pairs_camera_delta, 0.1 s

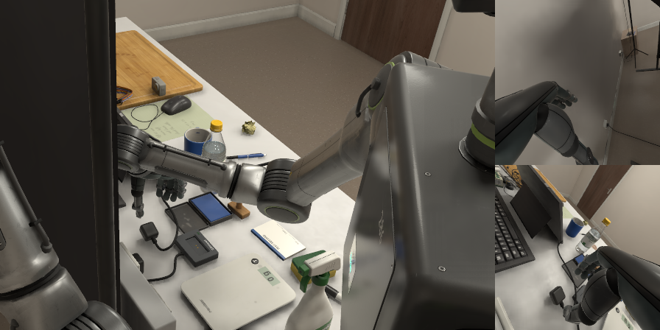R -224 85 1411, -11 81 57, 48 -46 75, 68, tips 18 13 148, 25 99 149, 5 98 149, -15 99 145, -33 102 130. L -443 69 744, -11 81 58, 98 18 -7, 114, tips 18 13 147, 25 -124 148, 5 -124 149, -15 -125 145, -33 -123 122. Camera 1787, 11 -81 -58

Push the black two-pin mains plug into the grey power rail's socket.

R: position x=-6 y=+21 z=+20 rotation rx=-1.5 ry=+14.8 rz=+10.2 thumb thumb_x=+0 thumb_y=+0 thumb_z=+0 index index_x=+0 index_y=+0 index_z=+0 ring ring_x=+0 ring_y=+0 ring_z=+0 | L: position x=+0 y=+0 z=+0 rotation rx=+0.1 ry=+0.0 rz=+0.0
